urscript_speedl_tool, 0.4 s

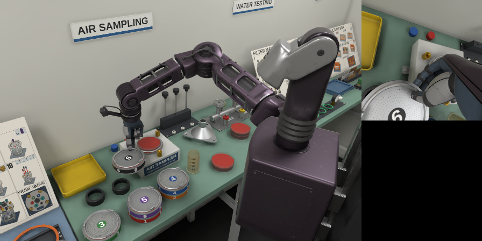R -165 581 732, 4 90 -44, -9 44 89, 7, tips 13 30 105, 20 49 105, 5 49 106, -8 35 47, -18 35 43. Base. Camera 1487, 1 54 84, 100 -1 0

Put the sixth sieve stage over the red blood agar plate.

speedl(in_tool([-0.072, 0.182, -0.127, -0.01, -0.24, -0.51]), a=5)
rq_move(255)
set_thumb([0.000, 0.000, 0.000])
set_index([0.000, 0.000, 0.000])
set_middle([0.000, 0.000, 0.000])
set_ring([-0.002, 0.002, 0.001])
set_little([0.000, 0.000, 0.000])
set_base([0.000, 0.000, 0.000])
